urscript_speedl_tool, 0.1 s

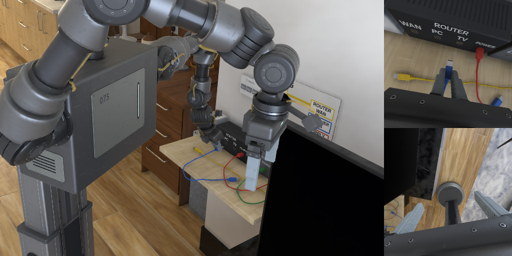R 163 449 716, 0 100 0, -45 0 -89, 110. L 165 915 1617, 40 87 30, 61 0 -79, 14. Base. Camera 1781, 3 46 89, 100 -6 0

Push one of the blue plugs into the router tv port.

speedl(in_tool([0.000, 0.000, 0.000, 0.00, 0.00, 0.00]), a=5) # right
rq_move(0) # right
speedl(in_tool([-0.006, 0.006, 0.002, 0.00, 0.00, 0.00]), a=5) # left
rq_move(255) # left
set_base([0.000, 0.000, 0.00])
